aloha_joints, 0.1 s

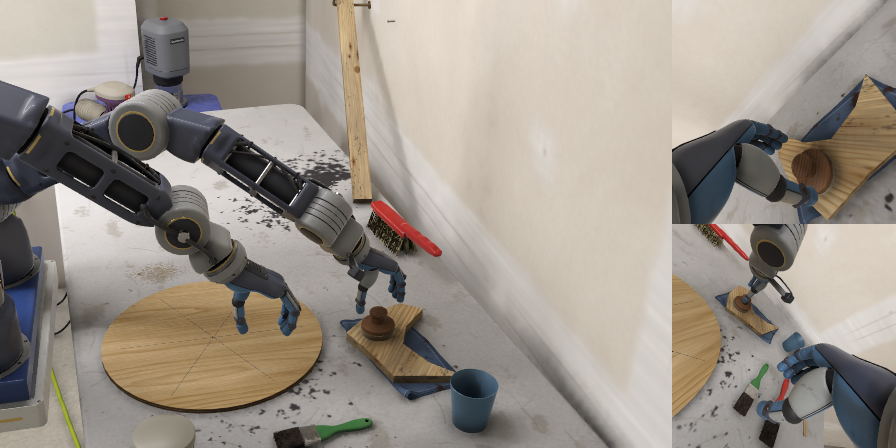R joints 83 24 65 122 -26 14 -3, 631 -301 933, 0 0 -100, 100 0 0, 44, tips 12 11 105, 18 67 105, 3 68 105, -11 68 102. L joints -23 58 6 62 -49 40 75, 867 -120 825, 2 0 -100, -96 -29 -2, 66, tips 13 0 105, 18 -78 106, 3 -79 105, -11 -79 102. Torso joints 434. Camera 472 -1308 1630, 22 86 -46, 97 -24 2
[-0.402, 1.004, 0.110, 1.084, -0.856, 0.706, 1.304, 0.82, 0.013, 0.000, 0.105, 0.018, -0.078, 0.106, 0.003, -0.079, 0.105, -0.011, -0.079, 0.102, 1.441, 0.419, 1.133, 2.126, -0.449, 0.243, -0.058, 0.55, 0.012, 0.011, 0.105, 0.018, 0.067, 0.105, 0.003, 0.068, 0.105, -0.011, 0.068, 0.102, 0.434]

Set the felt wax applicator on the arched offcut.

[-0.376, 0.916, 0.140, 1.165, -0.870, 0.718, 1.299, 0.82, 0.013, 0.000, 0.105, 0.018, -0.078, 0.106, 0.003, -0.078, 0.105, -0.011, -0.079, 0.102, 1.445, 0.419, 1.137, 2.125, -0.447, 0.246, -0.059, 0.55, 0.013, 0.011, 0.105, 0.018, 0.067, 0.105, 0.003, 0.068, 0.105, -0.011, 0.068, 0.102, 0.433]
